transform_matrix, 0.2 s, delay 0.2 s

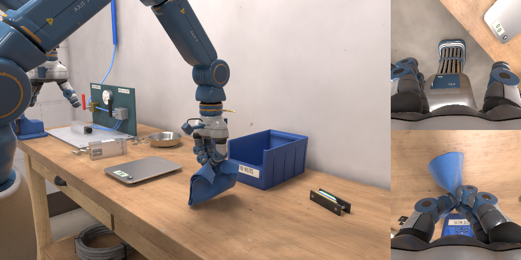R 318 -550 124, -1 -1 -100, 78 63 -2, 0, tips 0 -10 114, 16 9 116, -16 10 116. L 441 -81 256, 0 0 -100, 0 -100 0, 115, tips 0 72 116, 15 -71 117, -15 -71 117. Camera -481 -541 385, 97 4 -23, 4 -100 0
right matrix: -0.626 0.779 -0.012 0.318 0.780 0.626 -0.012 -0.550 -0.002 -0.017 -1.000 0.124; gripper: 0.000; thumb: 0.000 -0.010 0.114; index: 0.016 0.009 0.116; middle: -0.016 0.010 0.116
left matrix: 1.000 0.001 0.000 0.441 0.001 -1.000 0.000 -0.081 0.000 0.000 -1.000 0.256; gripper: 0.115; thumb: 0.000 0.072 0.116; index: 0.015 -0.071 0.117; middle: -0.015 -0.071 0.117

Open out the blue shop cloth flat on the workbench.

right matrix: -0.627 0.779 -0.014 0.320 0.779 0.627 -0.011 -0.533 0.000 -0.018 -1.000 0.178; thumb: 0.000 -0.009 0.113; index: 0.015 0.008 0.117; middle: -0.015 0.010 0.115
left matrix: 1.000 0.001 0.001 0.440 0.001 -1.000 0.000 -0.081 0.001 0.000 -1.000 0.256
